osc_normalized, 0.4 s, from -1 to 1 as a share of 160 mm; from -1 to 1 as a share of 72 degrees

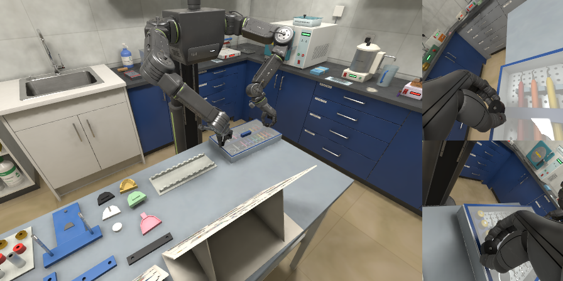R 441 -140 53, 0 -1 -100, -54 84 -1, 18, tips 12 23 104, 20 53 105, 5 54 105, -8 34 53, -17 33 48. L 468 162 54, 0 0 -100, -85 -53 0, 18, tips 14 -23 104, 19 -53 105, 5 -54 105, -8 -34 51, -17 -34 47. Base. Camera 1024 -654 647, -63 49 -60, 61 79 0

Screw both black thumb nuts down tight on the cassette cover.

[0.002, 0.011, -0.002, -0.001, -0.002, -0.556, 0.92, 0.000, 0.000, 0.000, 0.004, -0.006, 0.000, 0.000, 0.000, 0.000, 0.000, -0.001, -0.013, -0.003, -0.001, -0.018, 0.007, 0.007, 0.000, 0.001, -0.003, -0.554, 0.92, 0.000, 0.000, 0.000, 0.000, 0.000, 0.000, 0.000, 0.000, 0.000, 0.001, 0.000, -0.013, -0.003, 0.002, -0.014, 0.000, 0.000, 0.000]
